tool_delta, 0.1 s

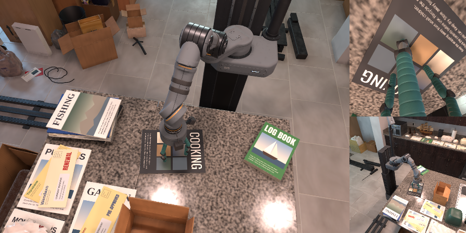R -3 1001 473, 0 100 -1, -98 0 19, 92. Base. Camera 1933, 0 84 54, 100 0 0

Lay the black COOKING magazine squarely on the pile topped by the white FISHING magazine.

R472518507500499502498
